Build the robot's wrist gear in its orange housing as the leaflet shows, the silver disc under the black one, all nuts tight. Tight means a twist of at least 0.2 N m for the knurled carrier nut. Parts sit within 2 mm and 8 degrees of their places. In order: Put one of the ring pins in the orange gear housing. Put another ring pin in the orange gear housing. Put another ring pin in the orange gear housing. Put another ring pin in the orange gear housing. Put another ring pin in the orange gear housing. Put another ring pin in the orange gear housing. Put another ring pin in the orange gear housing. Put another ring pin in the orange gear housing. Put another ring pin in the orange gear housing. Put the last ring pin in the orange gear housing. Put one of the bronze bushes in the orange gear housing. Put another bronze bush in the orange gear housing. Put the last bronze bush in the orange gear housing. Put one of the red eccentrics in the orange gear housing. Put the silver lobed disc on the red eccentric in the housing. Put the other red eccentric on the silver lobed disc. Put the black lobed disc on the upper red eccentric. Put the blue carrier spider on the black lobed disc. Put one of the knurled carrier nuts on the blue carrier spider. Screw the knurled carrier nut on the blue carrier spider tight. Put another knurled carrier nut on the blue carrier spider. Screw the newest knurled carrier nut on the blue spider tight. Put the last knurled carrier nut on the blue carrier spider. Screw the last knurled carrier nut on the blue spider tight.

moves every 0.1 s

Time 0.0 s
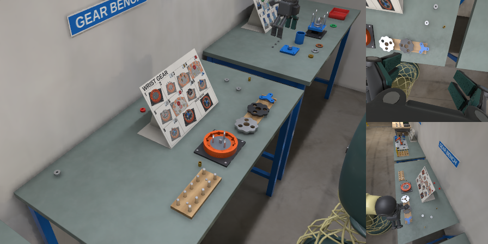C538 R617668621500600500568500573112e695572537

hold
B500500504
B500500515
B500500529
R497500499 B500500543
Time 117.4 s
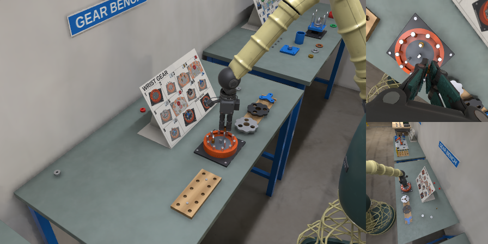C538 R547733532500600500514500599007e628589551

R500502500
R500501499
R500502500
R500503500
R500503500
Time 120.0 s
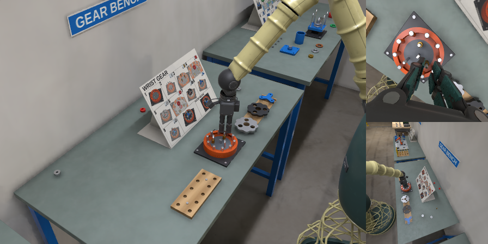C538 R547733533500600500514500599020e629589552

R504470523500502500500
R507481536500503500500
R509493543500504500500e519500525
R509499545500504500500
R509501545500504499500
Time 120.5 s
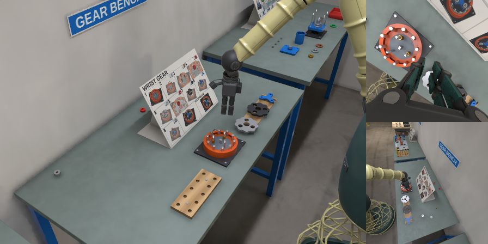C538 R551724552499600499519501598020e641587563

R509501545501504499505
R509501546501504500500
R509500545501504500500e514506522
R509500546501504500497
R509501546501504500500
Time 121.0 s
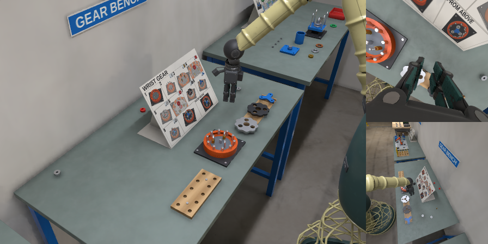C538 R556724578500600500526500596024e649590575

R509502545500504500500
R509501545501504500500
R509501546501504500500e511508519
R509500546501504500500
R510501545501504500500
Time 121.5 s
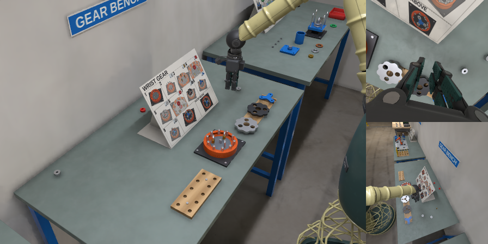C538 R561725603500600500534500594022e656594587

R509501544501504500505
R508501544500504499500e509512518
R505501545500504499503
R499503545501504500500
R491503543501504500500e492516516
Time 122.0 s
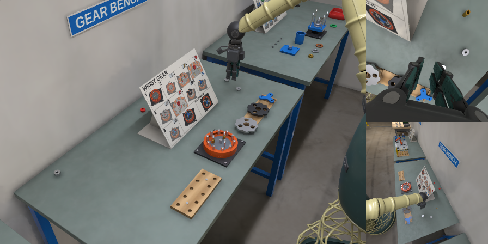C538 R564726628500600499541500591026e659601596

R480505538501504500500
R472506535501504500500
R467508532501505500500
R464507529501505501503
R463506527501504501500e468527508
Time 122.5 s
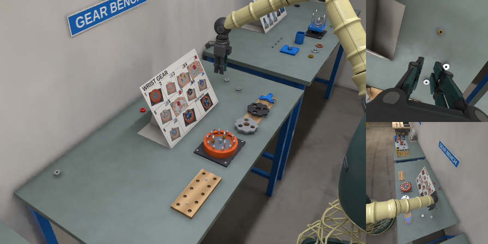C538 R550729648500600500548500587028e645613603

R463507526501504501500
R464513526501504500500
R467519523501503500500
R478525514501502501500
R491526504500501501504
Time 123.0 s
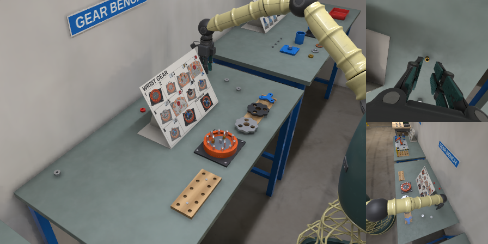C538 R533738661501600500554499584029e628630606

R498519499
R499511498
R500505498501500501500
hold
hold
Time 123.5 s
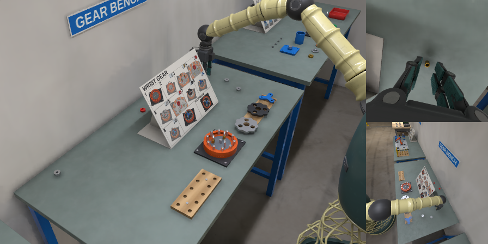C538 R532744661500600500554500584033e626633607

hold
R500500499500500500503
R500500499500500500503
R500499499500500500497
hold
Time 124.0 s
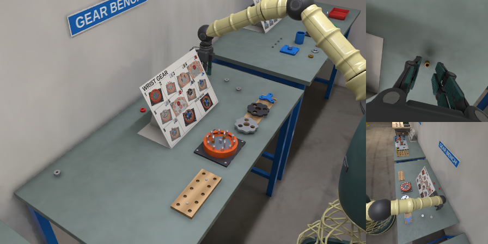C538 R532744661500600500554500584033e626633607

hold
R499502500500506500500
R499506500500512500500
R499509499500515500500
R500509499500517500500e495503498
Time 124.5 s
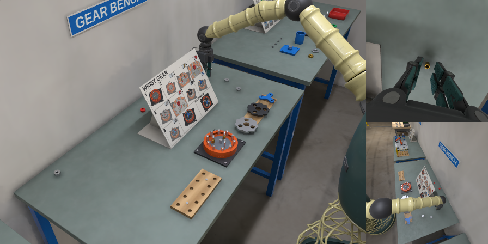C538 R532747661500600500566500575030e624634605

R501509500500518500503
R500509500500516500500
R499508499501512500496
R499505499501508500500
R501502499500504500500
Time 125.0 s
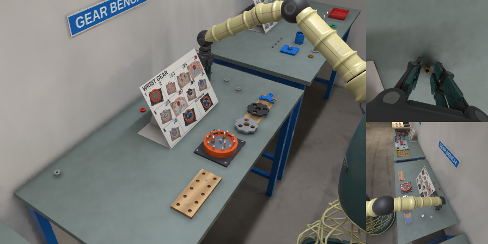C538 R532752661500600500583499556029e620635604

hold
hold
R500500499500500500490
hold
R500499500
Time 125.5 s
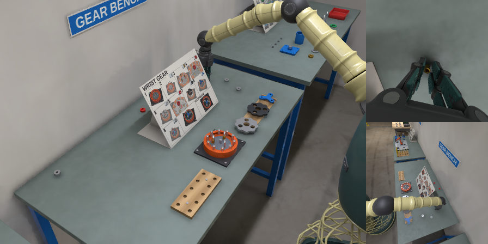C538 R532752661500600500584500555019e620635604

hold
hold
R500499499500500500495
hold
R500499499500500500496
hold
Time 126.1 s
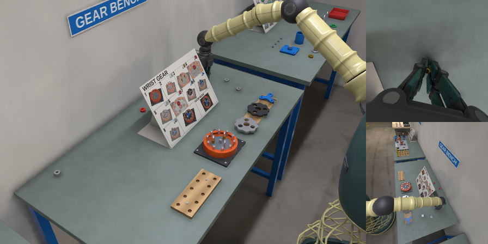C538 R532752661500600500584500555009e620635604

R500499499500500500497
hold
hold
hold
R501493499
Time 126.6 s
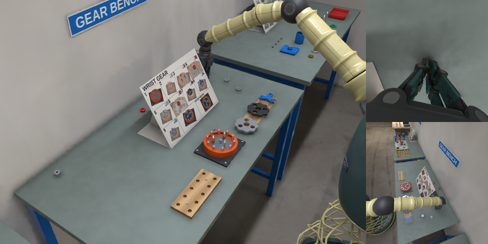C538 R532752661500600500584500555008e620635604

R501485499
R500472499
R501462499
R504458496500499500500
R509460492500497500500
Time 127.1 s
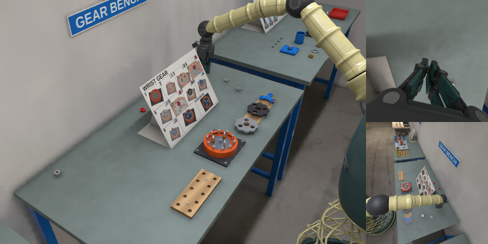C538 R533737660500600500583500555008e624627601

R520471484500495500500e526471495
R530484477500494500500
R535491473500492499500
R535493473500491499500
R534494473500492499500e533477496
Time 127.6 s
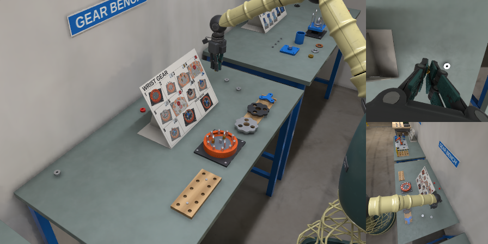C538 R548727649500600500576500565008e640611598

R535495472500492499500
R534495472499492500500
R532495471499492500500
R525496466500492499500
R514497460500493499500
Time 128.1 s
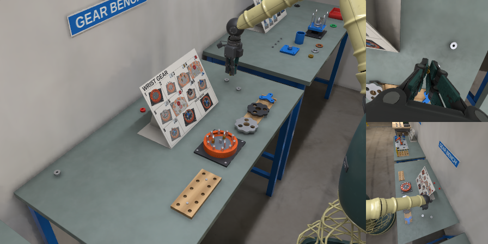C538 R565725633499600501565500576008e657600593

R503498457500494499500e503487486
R495499456499495499500
R492500456499496499500
R492501455500496500500
R491500455500496500500e493492484
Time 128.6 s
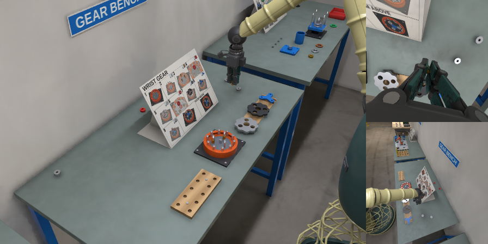C538 R563725609500600501557499582007e655593584

R492499456499496500500
R492500457499496500500
R491500457499496500500
R491500456500496500500
R492500456500495500500
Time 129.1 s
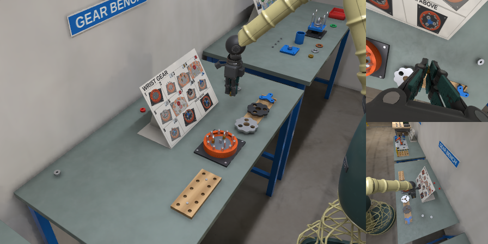C538 R559725585500600501551499586007e649589573

R493500457499496500500e491496485
R493500457499496500500
R493500457499496500500
R492499456499496500500
R492499456500496500500e489497483
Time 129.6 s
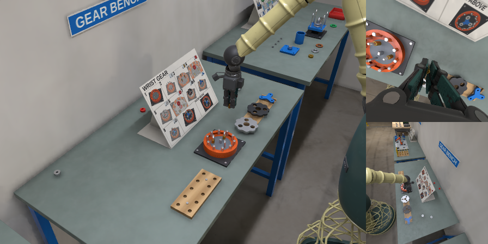C538 R554725562500600500544499590007e642586562

R492499457500496501500
R491500457499495501500
R492501457499495500500
R492501457499496500500
R492501457500496500500
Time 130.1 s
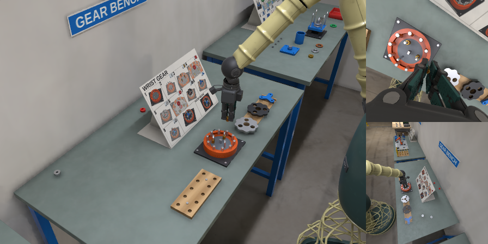C538 R550726538500600501536500593007e636584550

R492501456500496500500
R492502458499496500500e487502482
R494509469499497500500
R496515481
R498515491
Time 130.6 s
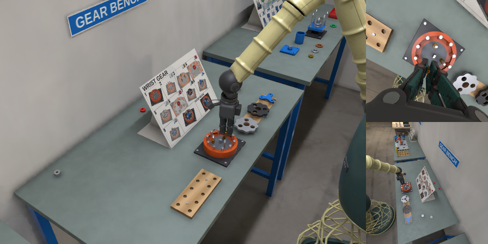C538 R546730519500600501531499595007e627586539

R499510498
R500505501
hold
hold
hold
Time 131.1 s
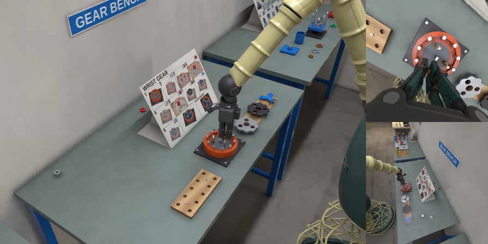C538 R546732519500600500531500595007e625587539

hold
R500501500
R500503499
R500503499
R500502499
R501502500
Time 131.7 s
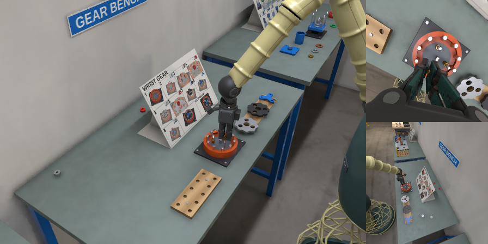C538 R546734519500600500531500595007e625587539

R501502500
R500503499
R499504499
R500505499
R500505499
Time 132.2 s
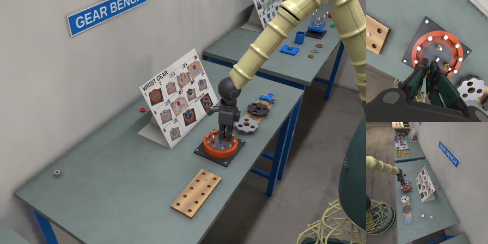C538 R546736519500600500531500595007e623588538

R500506499
R500506499
R500505499
R500500500
hold
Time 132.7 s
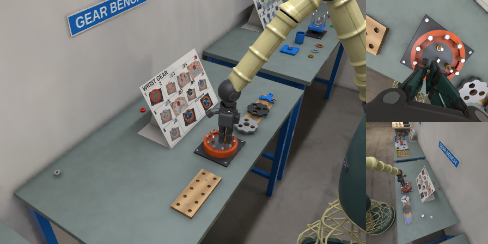C538 R546738519500600500531500595007e622589538

R500498499
hold
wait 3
R500500499
R500501500
R500503500
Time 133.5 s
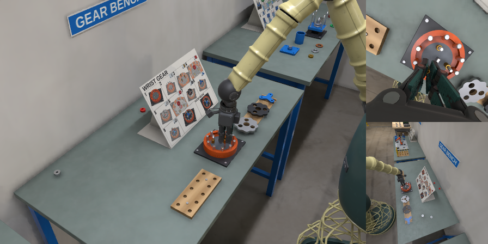C538 R546738519500600500531500595007e622589538

R500504500
R500504500
R500504499
hold
hold
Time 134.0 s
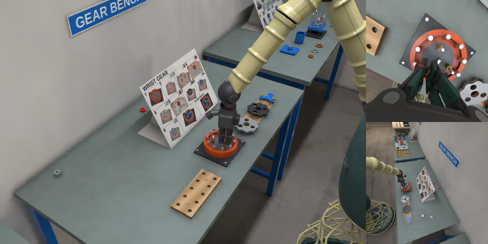C538 R546740519500600500531500595007e620590538

R500500500500499500513
hold
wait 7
R500500500
hold
hold
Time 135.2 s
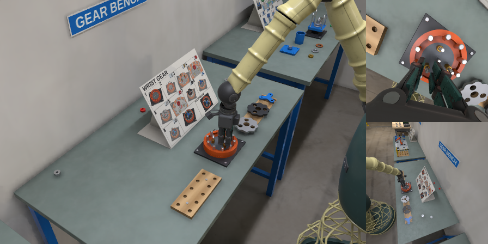C538 R546740519500600500530500595021e620590538

hold
R500497500e500496500
R500491500e500491500
R500485499e500485500
R500480499e501481500
R500476500e503478500
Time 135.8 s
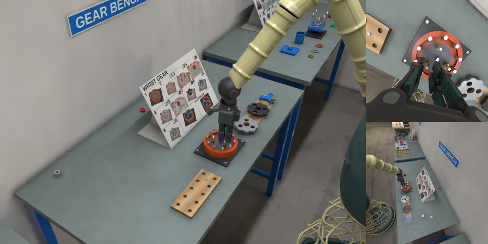C538 R546734519500600500530500595021e621584538

R500476500e503478501
R500477500e502479501
R500480500e500480500
R500481499e499480500
R501480499e500480500
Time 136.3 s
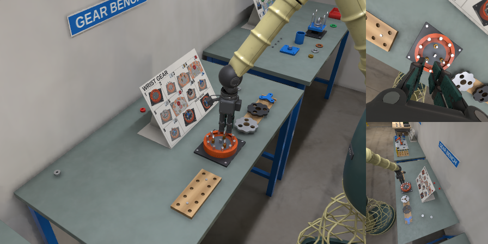C538 R546721519500600500530500595021e621572538

R500480500e500480500
R500480500e500480500
R500480500e500480500
R500480500e501479500
R501482500e499481500
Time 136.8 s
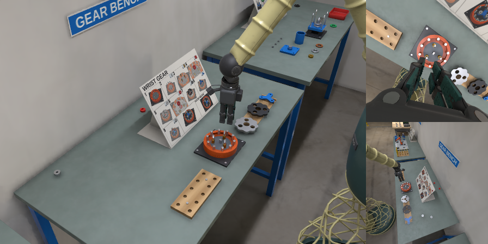C538 R546710519500600500530500595021e622561538

R500481499e500480500
R500481499e500480500
R500480500e500480500
R500479500e500479500
R500480500e499479500
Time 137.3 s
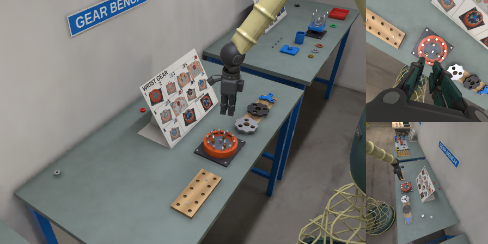C538 R546700519500600500530500595021e622551538

R500484499e496481499
R500491499e496487499
R500496500
hold
hold
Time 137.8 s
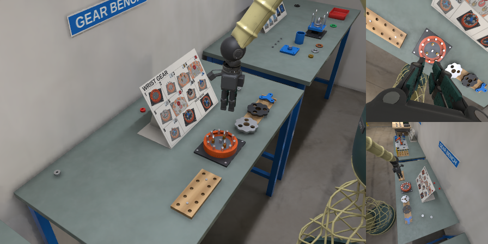C538 R546695519500600500530500595021e620545538

hold
hold
B501500500
B509500500
B523500500
